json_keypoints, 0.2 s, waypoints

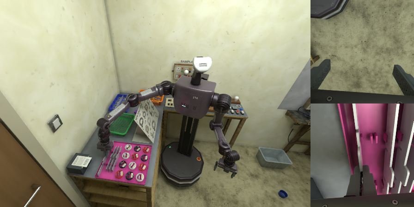R 638 -468 835, 24 8 -97, -34 94 0, 2. L 323 369 780, 0 0 -100, 0 100 0, 110. Base. Camera 1045 167 1818, -72 -37 -59, -46 89 0
{"right": {"points": [609.2, -478.0, 951.2, 641.9, -478.4, 835.2, 634.5, -457.7, 835.1]}, "left": {"points": [323.7, 368.5, 900.1, 323.4, 433.5, 780.1, 323.4, 303.5, 780.1]}, "base": [0.0, 0.0, 0.000]}

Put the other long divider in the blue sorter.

{"right": {"points": [609.6, -477.5, 964.7, 642.1, -477.1, 848.7, 635.4, -458.3, 848.6]}, "left": {"points": [323.5, 368.6, 900.1, 323.4, 433.5, 780.1, 323.4, 303.5, 780.2]}, "base": [0.0, -0.2, 0.000]}
